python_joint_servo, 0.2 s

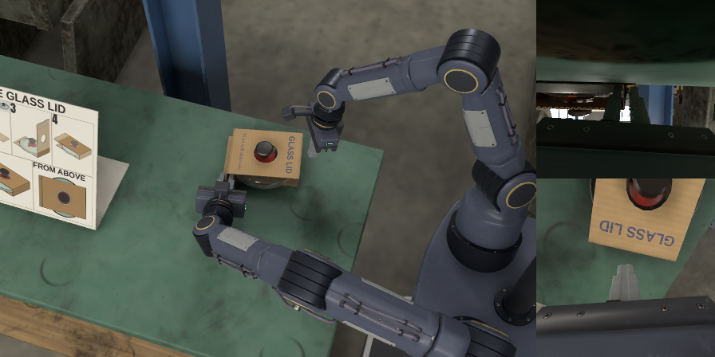R joints -33 32 -45 104 12 43 135, 483 -225 64, 15 9 -99, 50 -87 0, 0. L joints -8 74 2 56 60 46 63, 665 -119 18, 20 -88 -42, 98 20 5, 11. Torso joints 480. Camera 291 665 1394, 17 -50 -85, -95 -30 -1
right.servo_j([-0.582, 0.560, -0.793, 1.806, 0.212, 0.748, 2.358])
right.gripper.move(0.000)
left.servo_j([-0.148, 1.291, 0.032, 0.971, 1.051, 0.804, 1.100])
left.gripper.move(0.011)
torso.move(0.480)

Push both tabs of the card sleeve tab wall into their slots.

right.servo_j([-0.619, 0.529, -0.820, 1.785, 0.186, 0.804, 2.383])
right.gripper.move(0.015)
left.servo_j([-0.131, 1.270, 0.036, 1.003, 1.052, 0.808, 1.081])
